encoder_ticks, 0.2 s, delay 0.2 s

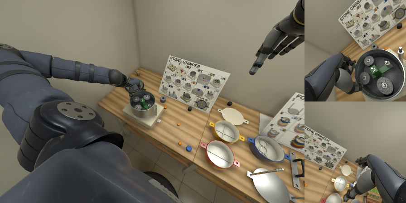R joints 105 15 -72 91 -111 101 -110, 549 2 517, 0 0 -100, 100 0 0, 96, tips 15 -12 123, 21 106 124, 4 106 125, -13 107 122, -28 104 102. L joints 40 97 -71 123 38 -38 64, 413 442 185, 1 2 -100, -99 -14 -1, 32, tips 15 -14 124, 15 -79 125, 6 -43 74, -10 -40 66, -21 -39 60. Torso joints 806. Base. Head 40 52. Camera 108 49 711, 48 40 -78, 64 -77 0
3243,2222,1227,3083,781,3201,798,96,15,-12,123,21,106,124,4,106,125,-13,107,122,-28,104,102,2508,3155,1243,3445,2482,1619,2776,32,15,-14,124,15,-79,125,6,-43,74,-10,-40,66,-21,-39,60,806,0,0,2048,2503,2635

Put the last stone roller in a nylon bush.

3243,2222,1227,3083,781,3201,798,96,15,-12,123,21,106,124,4,106,125,-13,107,122,-28,104,102,2536,3063,1308,3404,2557,1530,2699,33,15,-14,124,15,-79,125,6,-43,73,-10,-40,66,-21,-40,60,806,0,0,2048,2503,2635
